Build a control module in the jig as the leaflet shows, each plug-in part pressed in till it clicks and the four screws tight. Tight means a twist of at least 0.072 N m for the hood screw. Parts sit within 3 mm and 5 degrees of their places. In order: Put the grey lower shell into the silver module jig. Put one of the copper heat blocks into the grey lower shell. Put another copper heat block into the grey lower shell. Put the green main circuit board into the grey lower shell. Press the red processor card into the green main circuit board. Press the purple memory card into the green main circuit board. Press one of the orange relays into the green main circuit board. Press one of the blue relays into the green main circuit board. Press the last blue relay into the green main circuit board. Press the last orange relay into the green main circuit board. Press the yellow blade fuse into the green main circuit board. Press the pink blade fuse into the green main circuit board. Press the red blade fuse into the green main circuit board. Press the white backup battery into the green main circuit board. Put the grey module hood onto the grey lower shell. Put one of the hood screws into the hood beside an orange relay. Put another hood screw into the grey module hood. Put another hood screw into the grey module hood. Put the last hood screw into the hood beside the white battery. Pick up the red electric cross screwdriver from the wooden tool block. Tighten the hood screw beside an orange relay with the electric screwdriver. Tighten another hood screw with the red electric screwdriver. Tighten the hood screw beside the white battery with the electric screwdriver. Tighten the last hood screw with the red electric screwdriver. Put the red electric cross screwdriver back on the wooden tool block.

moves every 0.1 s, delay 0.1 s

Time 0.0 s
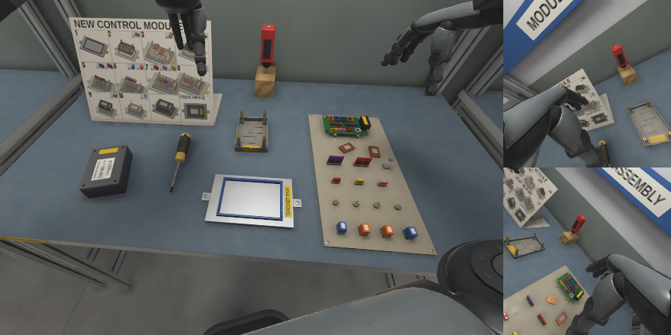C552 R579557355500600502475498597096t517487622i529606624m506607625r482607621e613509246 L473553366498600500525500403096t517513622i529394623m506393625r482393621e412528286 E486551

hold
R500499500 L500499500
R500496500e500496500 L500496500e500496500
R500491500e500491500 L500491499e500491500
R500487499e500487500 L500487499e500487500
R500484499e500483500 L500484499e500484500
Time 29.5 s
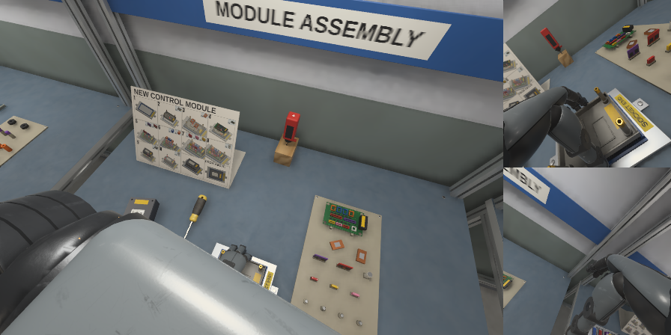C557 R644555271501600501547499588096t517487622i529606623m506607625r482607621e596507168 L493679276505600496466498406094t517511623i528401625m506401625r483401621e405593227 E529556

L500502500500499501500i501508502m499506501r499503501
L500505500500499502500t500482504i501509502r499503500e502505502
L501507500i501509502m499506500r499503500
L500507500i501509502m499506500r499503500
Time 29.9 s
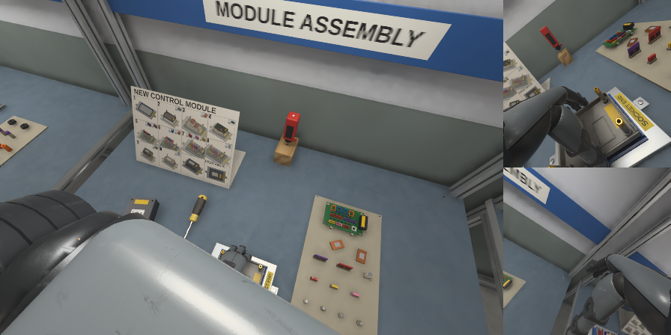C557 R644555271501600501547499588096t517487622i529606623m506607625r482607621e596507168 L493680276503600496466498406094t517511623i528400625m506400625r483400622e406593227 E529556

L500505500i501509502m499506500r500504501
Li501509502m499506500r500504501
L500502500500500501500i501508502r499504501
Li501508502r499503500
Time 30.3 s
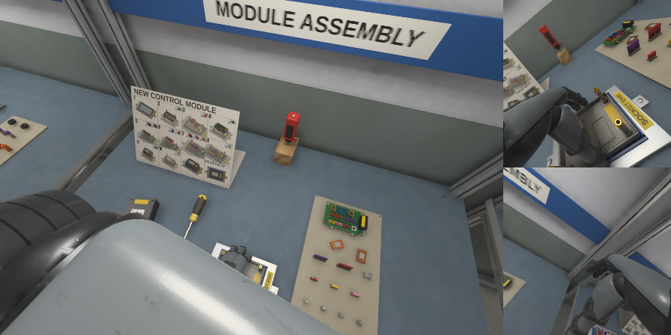C557 R644555271501600501547498588096t517487622i529606623m506607625r482607621e596507168 L493681276503600497466498406095t517511622i528400625m506401625r483401622e406594228 E529556

L500502500i501508502m499506501r499503500
Lt501486503i501507501m499504500r499502500
Lt500495501i500502500m500501500r500501500
Lt500501500i500499500m500499500r500499500
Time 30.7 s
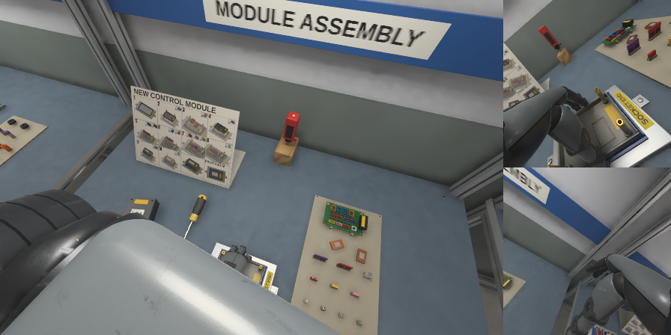C557 R644555271501600501547499588096t517487622i529606623m506607625r482607621e596507168 L493681276502600497466498406094t517511622i528400625m506401625r483401621e406594228 E529556

Li500498500m500499500
Lt500501500i500498500m500498501r500498501
Lt500502499i500498499m500497500r500497501
Lt500505498i501495498m500491500r499493499
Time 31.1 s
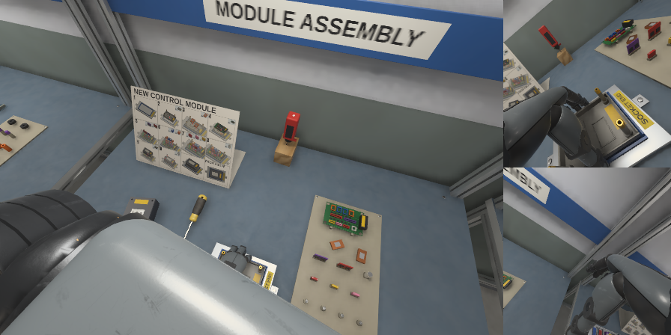C557 R644555271501600501547499588096t517487622i529606623m506607625r482607621e596507168 L493681276502600497466498406096t517513622i529398625m506400624r483399621e406594228 E529556

Lt500509495i501490495m500484495r499489496
Lt500506497i501491496m500485495
Li501490495m500493497r499494497
Li501493496m500500499
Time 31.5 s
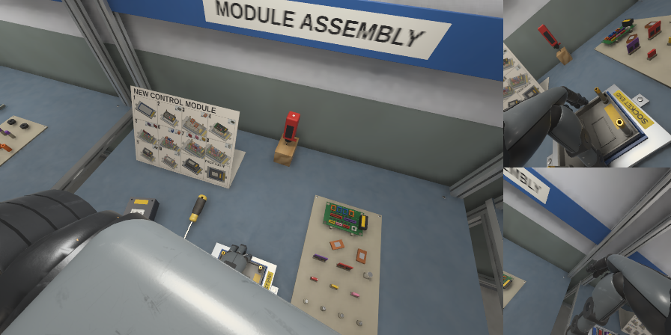C557 R644555271501600501547499588096t517487622i529606623m506607625r482607621e596507168 L493682276502600497466498406096t517521618i529393623m506386621r482389619e406594227 E529556

Li501495497m500502501r500499499
Li500496497
Lt500499499
Lt500499500m500501500
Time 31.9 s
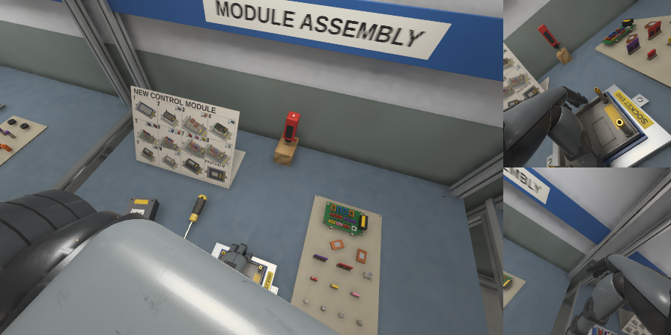C557 R644555271501600501547499588096t517487622i529606623m506607625r482607621e596507168 L493682276502600497466498406096t517521618i529391622m506385621r481387617e406595228 E529556

hold
hold
R496509501500495500500 L500489499
R491520503500490500500 L500477499
R487529506500486500500 L500468500
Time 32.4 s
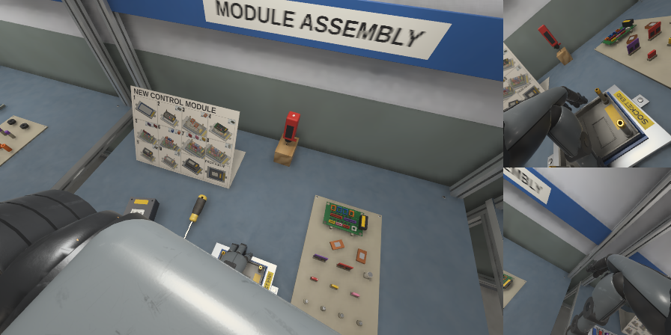C557 R644555271501600501546498589096t517487622i529606623m506607625r482607621e596508168 L493681276502600497466498406096t517520618i529391622m506386621r481386617e406594227 E529556

R485534507500483500500 L500462502
R484536507500482500500 L502461511500502500500e490491506
R483536506500482500500 L505464522500505500500e491500516
R483536506500482500500 L508471534500508501500e495512527
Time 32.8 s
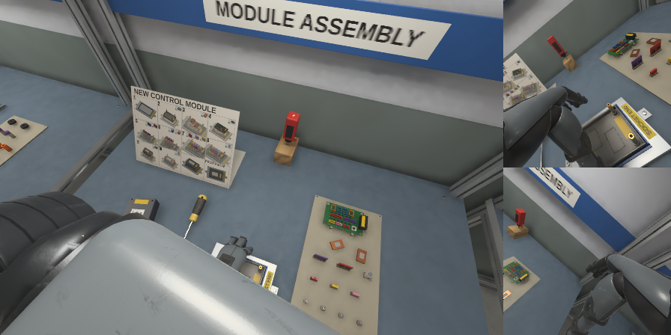C557 R638569273501600501525499597096t517487622i529606623m506607625r482607621e599510169 L493666277503600497466498406096t517520618i529391622m506386621r481386617e402589227 E529556

R482536507500482501500 L511477543501511501500e498519538
R484536508500482501500 L513479548501512500500e500521546
R485537507501482500500 L513480548501511500500e503518550
R485537506501482500500 L513479548501511501500
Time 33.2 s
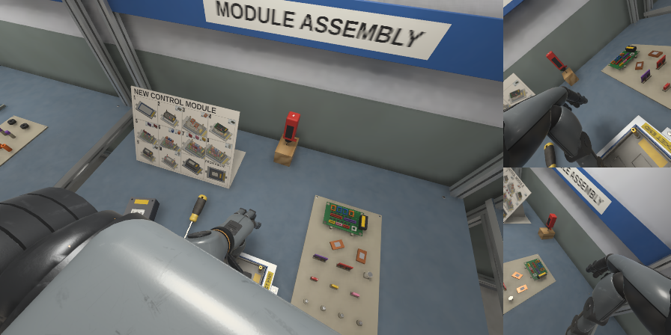C557 R630586276500600501494499600096t517487622i529606623m506607625r482607621e605514172 L498653295502600497452498413096t517520618i529391622m506386621r481386617e401595242 E529556

R483537506500482500500 L511479547501511501500
R481540507500482500500 L506479546500512501500
R478543508500482500500 L501477546500512500500
R477546508500484500500 L497475546501512500500
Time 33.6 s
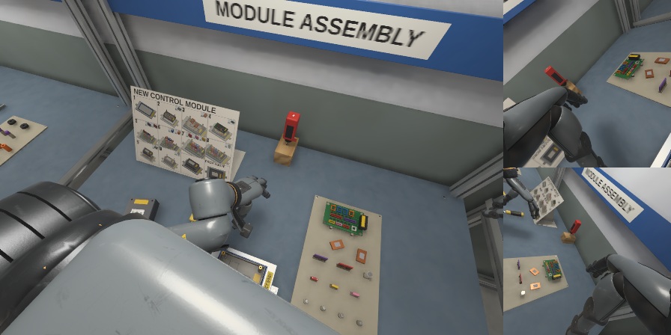C557 R622603279499600502467498594096t517487622i529606623m506607625r482607621e613521178 L502644316499600498437498422096t517520618i529391622m506386621r481386617e401599265 E529556

R477546507500486500500 L492474544501511500500
R478547507500489500500 L487473541501511500500
R479548507501491500500 L484470538501511500500
R480547507501493500500 L482469536500511500500
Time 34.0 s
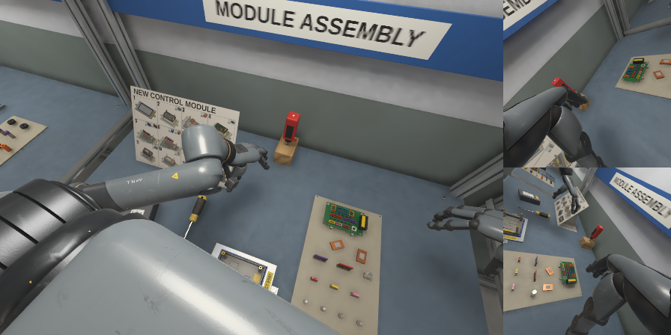C557 R613624282499600501447498585096t517487622i529606623m506607625r482607621e621532187 L498633335499600499424499435096t517520618i529391622m506386621r481386617e398589282 E529556

R479547508501494500500 L480469537500511500500
R480547508501494500500 L481470537501511500500
R480548507500494500500e507531522 L482471538501511500500
R480548508500494500500 L482472536500510500500
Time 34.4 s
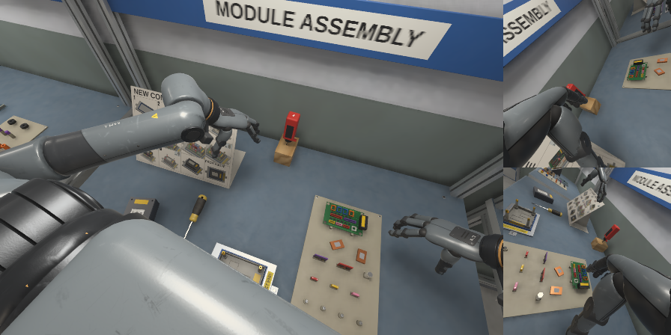C557 R605643285498600502439497579096t517487622i529606623m506607625r482607621e626547196 L491621349499600500415499447096t517520618i529391622m506386621r481386617e394575290 E529556

R480547509501494500500 L483476531500509500500
R480545507501494500500 L488482522500507500500
R483538506501495499500 L493488513500504500500
R487527504500497499500 L497494506
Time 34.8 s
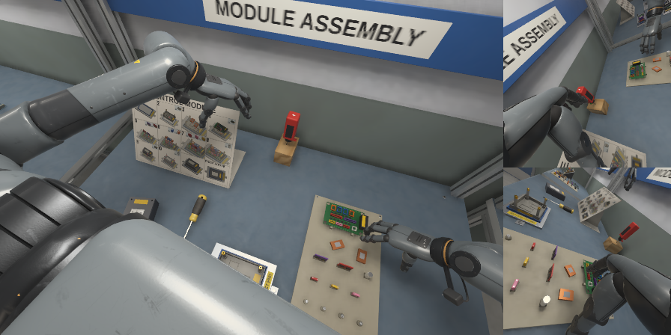C557 R596663289497600502432497573096t517487622i529606623m506607625r482607621e627561206 L483609364499600502408500461096t517520618i529391622m506386621r481386617e395569296 E529556

R491516502500498500500
R496507501
R499501500
hold
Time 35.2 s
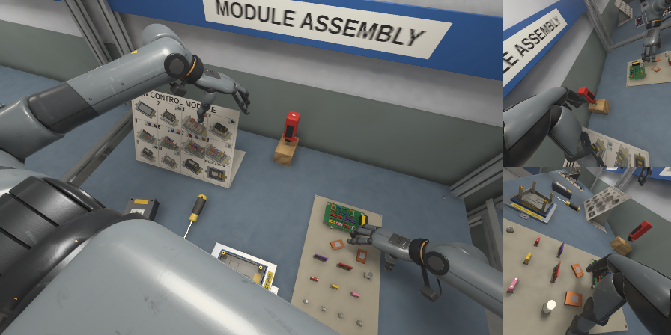C557 R591674290497600502429497570096t517487622i529606623m506607625r482607621e626568210 L482607366499600501407500463096t517520618i529391622m506386621r481386617e395568297 E529556

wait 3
Rm500499500
Rm500485500r501492501
Rm500453486r503463497
Ri500499500m500445466r505438472
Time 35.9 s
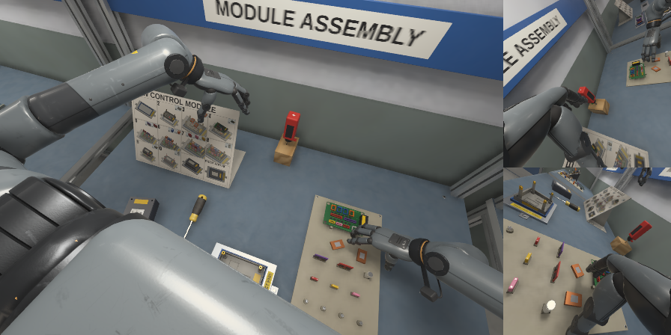C557 R591674290497600502429497570096t517487622i529606623m506606625r482607621e626568210 L482607366499600501407499463096t517520618i529391622m506386621r481386617e395568297 E529556

Rm500456454r504445451
Rm500481464r502471454
Rm500494482r500493474
hold
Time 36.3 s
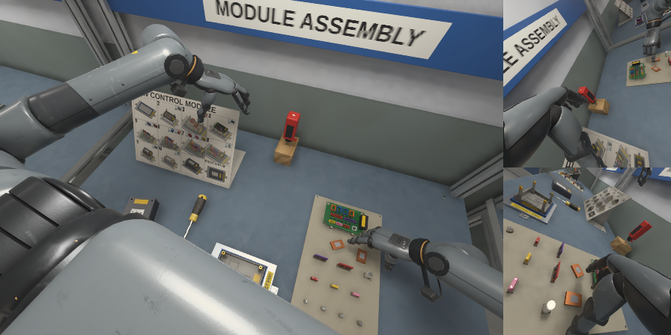C557 R591674290497600502429497570071t517487622i529605624m506545581r487540578e626568210 L482607366499600501407499463096t517520618i529391622m506386621r481386617e395568297 E529556

Rm500499498r500500495
R500503500t500505502i499490502m500500499r500501496
R500507500t500511502i499484500
R499509500t500511501i499485498
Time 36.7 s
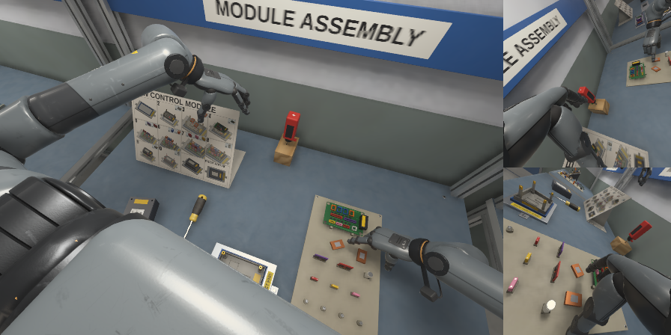C557 R591674291497600502429497570069t517488622i529603624m506544575r487540568e626568210 L482607366499600501407500463096t517520618i529391622m506386621r481386617e395568297 E529556

R500510501t500511500i499488492
R500510500t500509496i499489486
R500510499t500512489i499489487
R500510499t500513485i499490492
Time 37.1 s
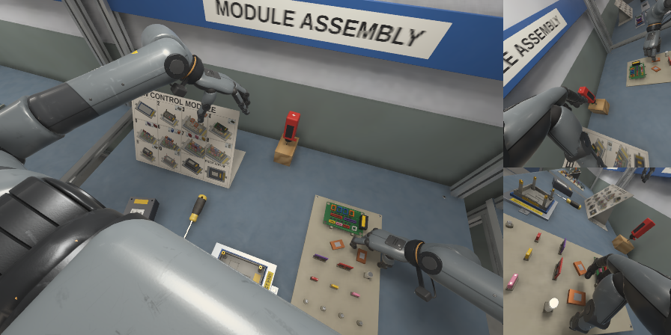C557 R590679291497600502429497570044t517502623i527582617m506544575r487541567e625571211 L482607366499600501407500463096t517520618i529391622m506386621r481386617e395568297 E529556

R499510499t500511487i500497497
R499510499t500510493i500496499
R499509500t500503501i499494498m500500499r500500499
R500507500t500502499i500498500m500499500r500499500
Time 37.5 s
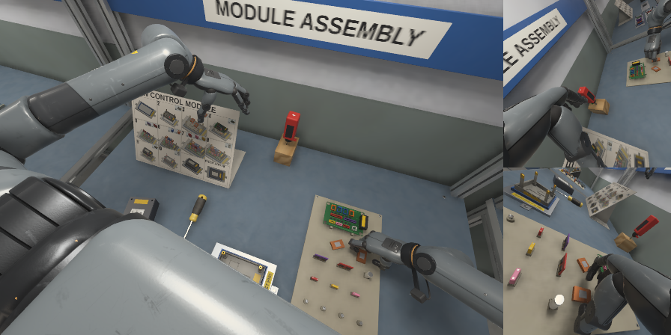C557 R590683290497600502429497570025t517517608i526574609m506544575r487541567e624574212 L482607366499600501407500463096t517520618i529391622m506386621r481386617e395568297 E529556

R500503500t500503499i500497500m500500499r500500499
Rt501511496i500492498m500500497r500500497
Rt500500499i500500501m500501500r500501500
Rt500499500i500503501m500500501r500500501
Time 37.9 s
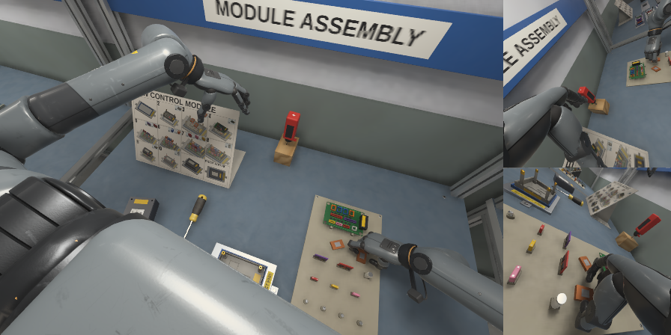C557 R590685290497600502429497570017t517522607i526568608m506544574r487540566e623576212 L482607366499600501407499463096t517520618i529391622m506386621r481386617e395568297 E529556

R500502500
R501506499
R501508499
R500508500
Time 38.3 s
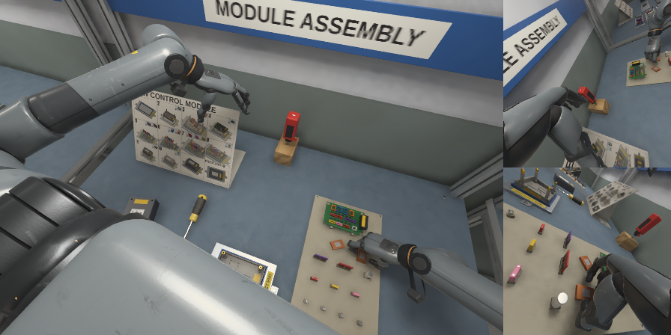C557 R590686290497600502429497570019t517522607i526571609m506544574r487540566e623576213 L482607366499600501407500463096t517520618i529391622m506386621r481386617e395568297 E529556

R500506500
hold
hold
hold
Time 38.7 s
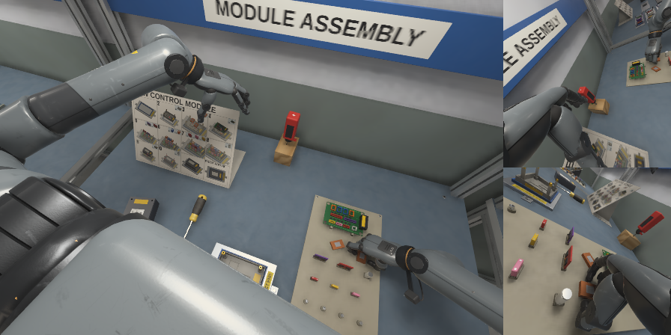C557 R590689290497600502429497570019t517522607i526571609m506544574r487540567e622578213 L482607366499600501407500463096t517520618i529391622m506386621r481386617e395568297 E529556

Rt500504500i500495500
hold
Ri500495500
Rt500503500i500495500
Ri500495500
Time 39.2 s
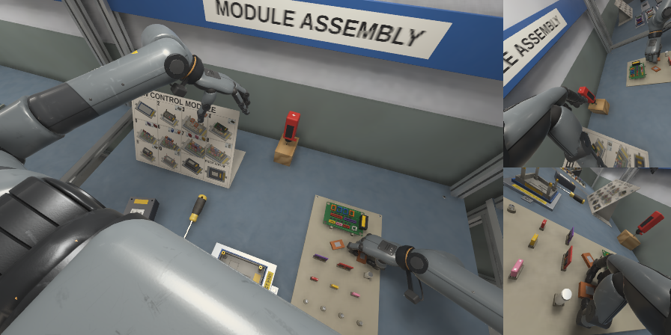C557 R590689290497600502429497570013t517525607i526566609m506544574r487540567e622578213 L482607366499600501407500463096t517520618i529391622m506386621r481386617e395568297 E529556

Rt500499501i500499500
Rt500500499i500498499
Rt501503499i500497498m500500497r500500497
Rt501505498i500495497
Rm500500497r500500497
R500500500t500506499i499493498m500500497r500500497
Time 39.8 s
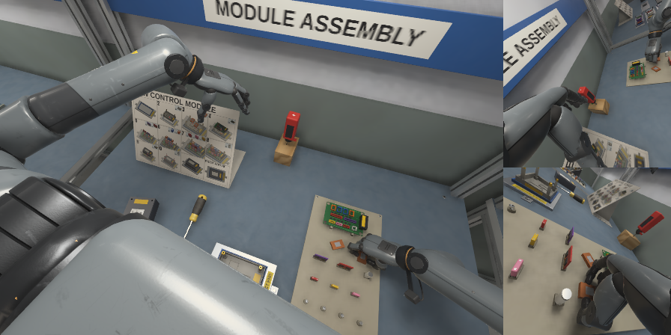C557 R591689290498600502429497570012t517526607i526564609m506544573r487540565e622578213 L482607366499600501407500463096t517520618i529391622m506386621r481386617e395568297 E529556

Rm500500497r500500497
Rm500500497r500500497
R500500500500500499500t501505498m500500497r500500497
L500500500
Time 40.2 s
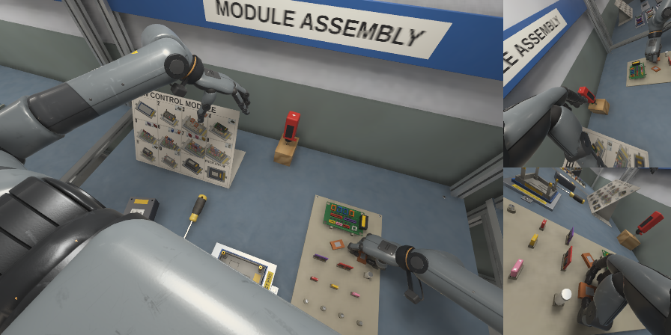C557 R591689290497600502429497570011t517526608i525564609m506544569r487540561e622578213 L482607366499600501407500463096t517520618i529391622m506386621r481386617e395568297 E529556

Rm500500497r500501497
R500501500
R500495500
R500484501m500501498r500501499e505486499
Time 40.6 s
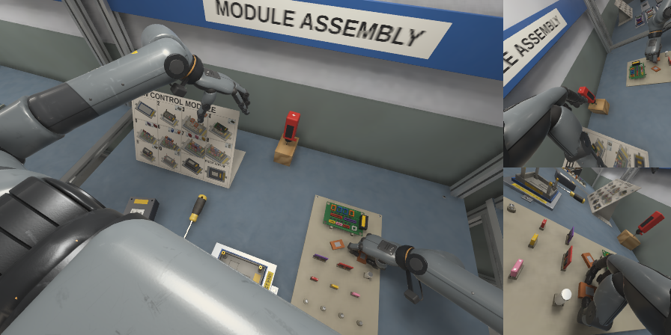C557 R590689290498600502429497570011t517527607i525564609m506544566r487541558e622578213 L482607366499600501407500463096t517520618i529391622m506386621r481386617e395568297 E529556

R500472501
R500463500
R491463498
R475470497500499500500
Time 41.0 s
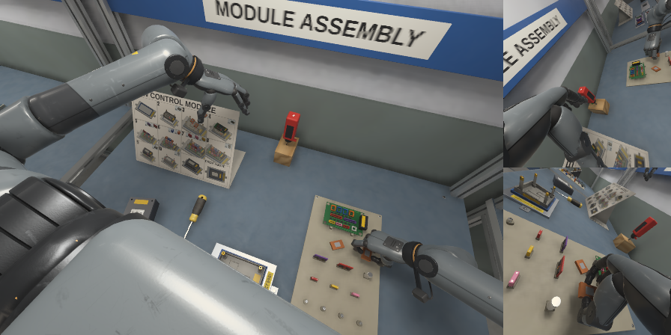C557 R590680290498600502429497570011t517527607i526564610m506545564r487542557e625570211 L482607366499600501407499463096t517520618i529391622m506386621r481386617e395568297 E529556

R460480495
R452490493500499501500
R447495493
R448497494500499500500
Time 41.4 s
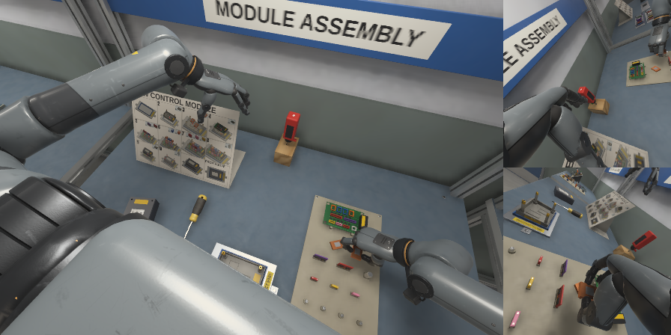C557 R575668288498600502428498569011t517527607i526564610m506545564r487542557e625570207 L482607366499600501407499463096t517520618i529391622m506386621r481386617e395568297 E529556

R448496494
R447496495501499500500
R446496496
R446497497500499500500
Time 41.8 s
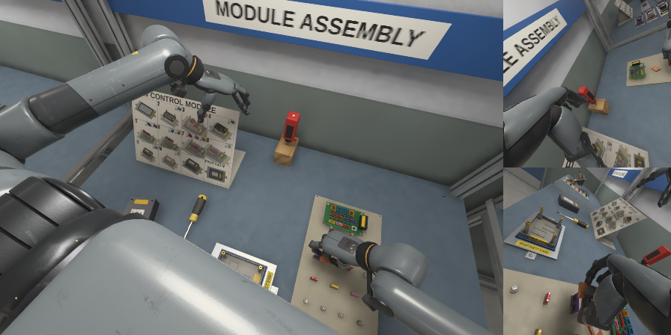C557 R552667285498600502427497568011t517527607i526564610m506545564r487542557e619584204 L482607366499600501407499463096t517520618i529391622m506386621r481386617e395568297 E529556

R446497497500499500500
R446498495
R446498494501499500500
R446497495
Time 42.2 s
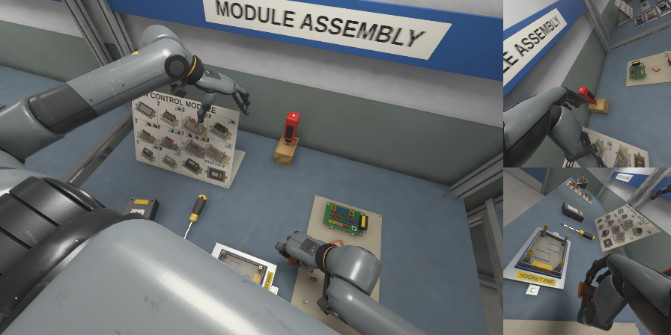C557 R528666283498600502426498567011t517527607i526564610m506545564r487542557e608600205 L482607366499600501407499463096t517520618i529391622m506386621r481386617e395568297 E529556

R447496495500499500500
R446496495500498500500
R449498495
R451499495
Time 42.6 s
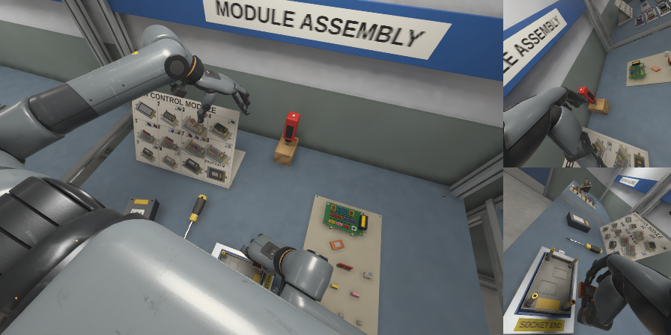C557 R505665281499600502425498566011t517527607i526564610m506545564r487542557e593612210 L482607366499600501407499463096t517520618i529391622m506386621r481386617e395568297 E529556

R462505495
R477513497500499501500
R490519498
R497521500
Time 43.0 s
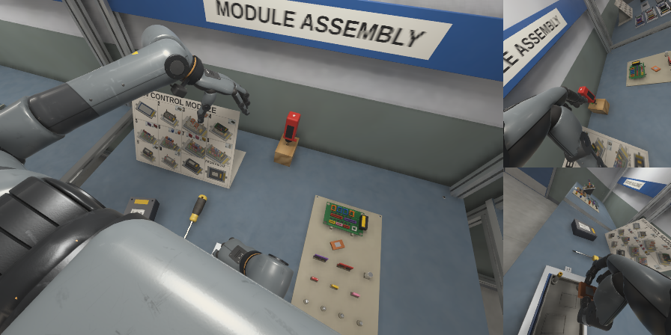C557 R489666279499600502424498565011t517527607i526564610m506545564r487542557e580618212 L482607366499600501407499463096t517520618i529391622m506386621r481386617e396568297 E529556

R500523500
R501524500
R500522500
R500517500
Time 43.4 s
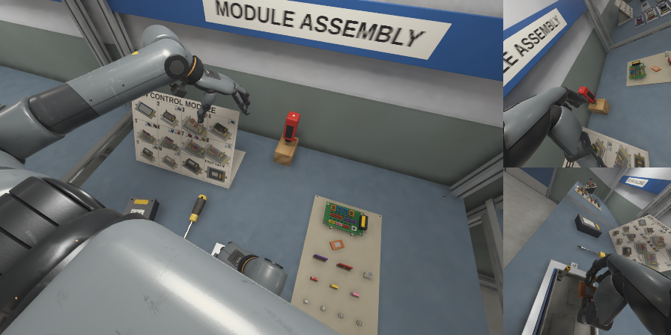C557 R487677279498600502424497565011t517527607i526564610m506545564r487542557e578619212 L482607366499600501407499463096t517520618i529391622m506386621r481386617e395568297 E529556

R501511500
hold
hold
hold
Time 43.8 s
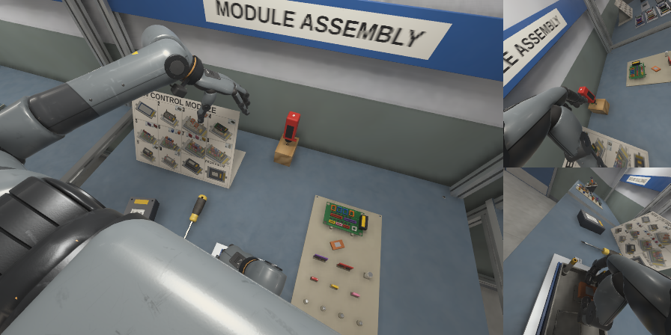C557 R487683279498600502424497565011t517527607i526564610m506545564r487542557e577620211 L482607366499600501407500463096t517520618i529391622m506386621r481386617e395568297 E529556

hold
R499502500502498499500
R499504500505496499500
R500505501505497500500
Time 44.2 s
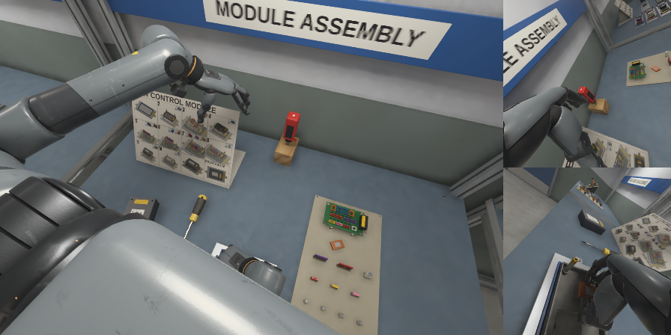C557 R487683279498600503423497564011t517527607i526564610m506545564r487542557e577620211 L482607366499600501407500463096t517520618i529391622m506386621r481386617e395568297 E529556

R501505500503498500500
hold
R500501500
hold
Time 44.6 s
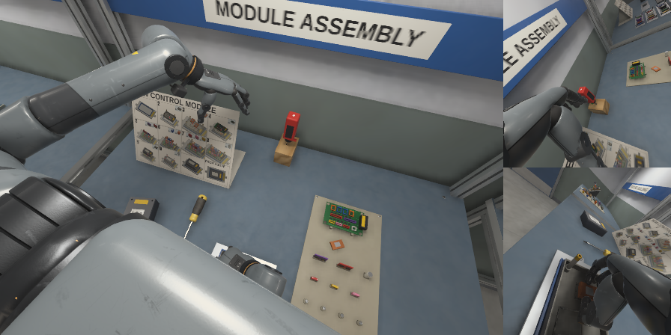C557 R487685279498600508421494561011t517527607i526564610m506545564r487542557e577620211 L482607366499600501407500463096t517520618i529391622m506386621r481386617e395568297 E529556

hold
R500500501500500501500
R499500501500500502500
hold
hold
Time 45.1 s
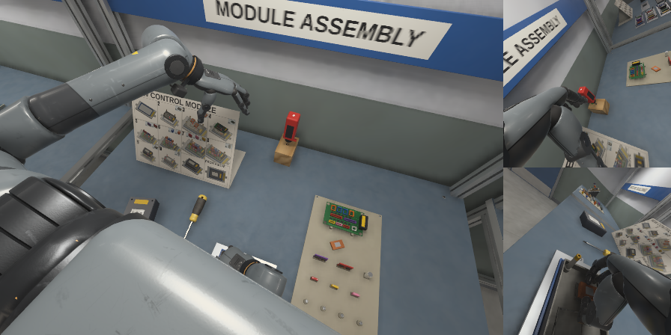C557 R487685280497600508421493561011t517527607i526564610m506545564r487542557e577620211 L482607366499600501407500463096t517520618i529391622m506386621r481386617e395568297 E529556

hold
R500502499
R500504499
hold
hold
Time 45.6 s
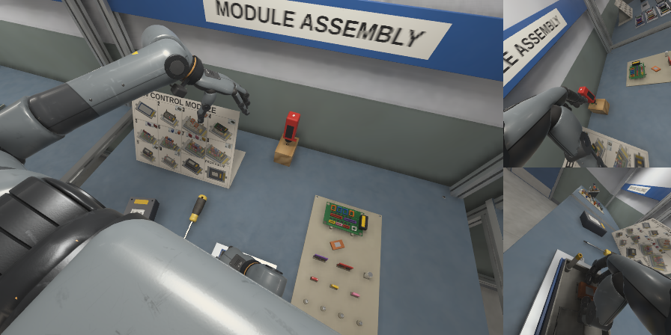C557 R487686280497600508421493561011t517527607i526564610m506545564r487542557e577620211 L482607366499600501407500463096t517520618i529391622m506386621r481386617e395568297 E529556

hold
Rt501502499i500496498
Rt500500501i500499500
R501500499t500499500i500501500
Rt500498500i500502500
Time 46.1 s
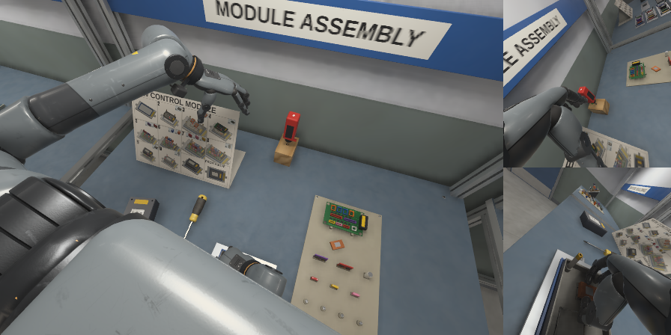C557 R487686280497600508421493561011t517527607i526565610m506545564r487542557e577620211 L482607366499600501407500463096t517520618i529391622m506386621r481386617e395568297 E529556

Rt500497500i500502499
Rt500496501i500503500
Rt500496500
Rt500498500i500503500m500499502r500499502
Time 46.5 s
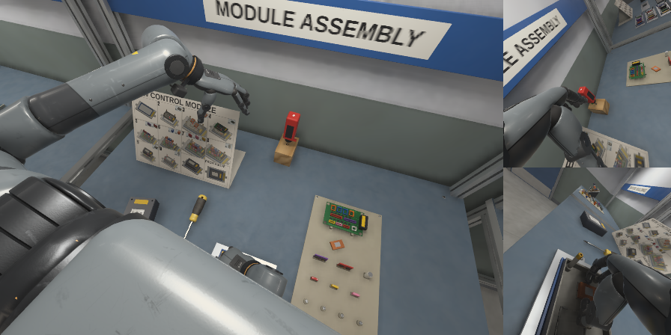C557 R487686279497600508421493561017t517523608i526568610m506545564r487542557e577620211 L482607366499600501407500463096t517520618i529391622m506386621r481386617e395568297 E529556

Rt500501499i500501499m500500506r500499505
Rt500502500m500500506r500499505
Rt500501500m500500505r500499505
hold
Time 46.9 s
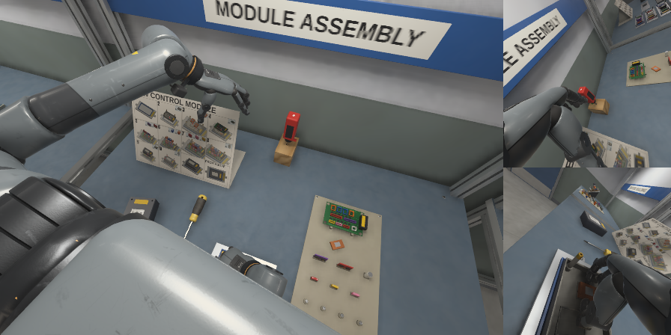C557 R487686279497600508421493561017t517523607i526569609m506545569r487541561e577620210 L482607366499600501407500463096t517520618i529391622m506386621r481386617e395568297 E529556

Rr500500501
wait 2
Rm500499501 Li500497498m500501500
Lt500498501i500498499m500515501r501508502
Lt500496502i500501500m500545492r504540500
Lt500494503i500503501m500564466r506567476
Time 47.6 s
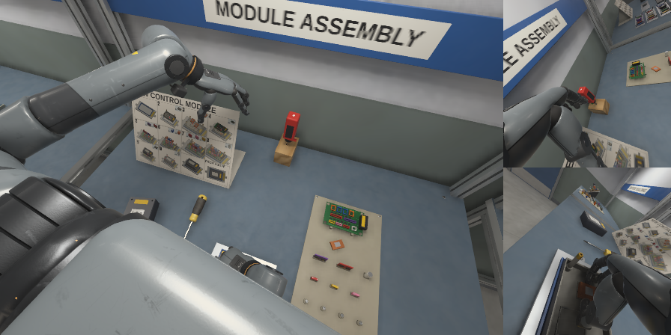C557 R487686279497600508421493561016t517523607i526569609m506543571r487541563e577620210 L482607366499600501407500463096t517519618i529392622m506395622r482391618e395568297 E529556

Rm500501500 Lt500493503m500550458r504560455
Lt500496502m500525464r502533452
Lm500506487
Lm500502494
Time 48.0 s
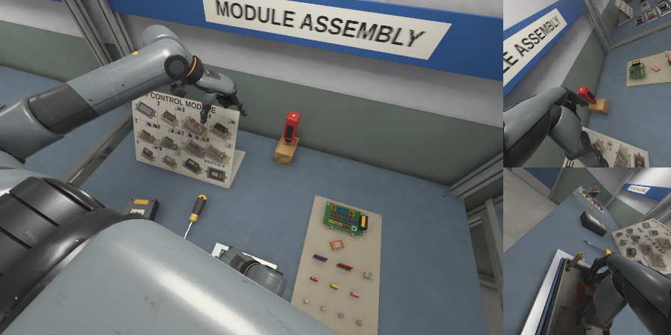C557 R487686279497600508421492561017t517523607i526569609m506544571r487541563e577620210 L482607366499600501407500463070t517513622i529398625m506455579r487459574e395568297 E529556

Lm500501497r500500496
Lr500500498
hold
Lm500500499
hold
R500493500
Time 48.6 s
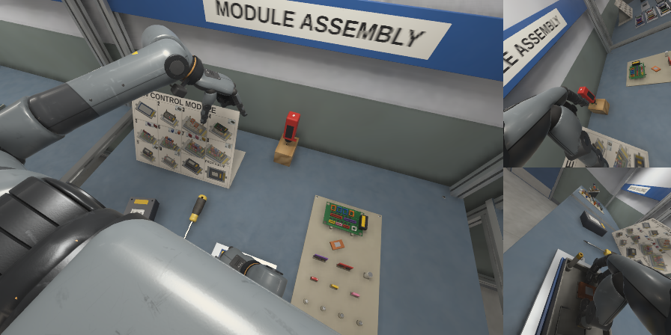C557 R487686279497600508421492561017t517523607i526569609m506544571r487541563e577620210 L482607366499600501407500463069t517513622i529398625m506456576r487460567e395568297 E529556

R500482500m500500499e508497504
R501471500
R501463500m500500501r500500501 Lt500497501i500499500
R504460500m500500502r500500502 L505503496500502500500t500488502i500505500
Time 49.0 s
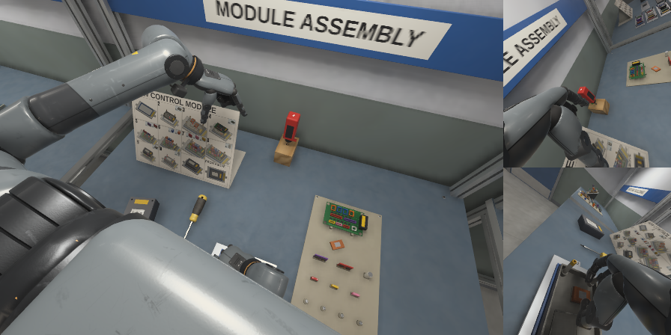C557 R487679279496600508421492561017t517523607i526569609m506544571r487541563e580619212 L482607366499600501407500463069t517513622i529398625m506456575r487460567e395568297 E529556

R510460501499501500500m500500503r500499503 L512508490500506500500t500484500i499510500
R524471502m500500503 L522514483500510500500t500485496i499512499
R540485504499501500500 L531520477500513500500t500488491i499511494
R552494506499502500500r500500501 L537524473500516500500t500488486i499512487
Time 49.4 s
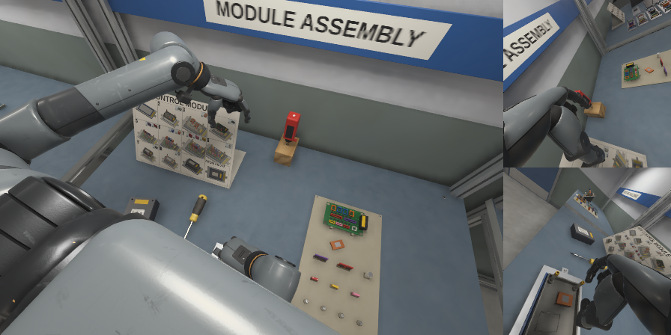C557 R491664280496600508422492562017t517523607i526569609m506544573r487540565e587616212 L486610363499600501405500468052t517500623i528406625m506456575r487460567e397570299 E529556

R555497507499502500500 L540525471500517500500t500488488i499512485
R554498507499502500500 L539524472500517500500t500489493i499510490
R552499507 L539524471500517499500t500500499i500499500
R551499507499502499500 L538524471500516499500t501495498i500504498m500500498r500500498
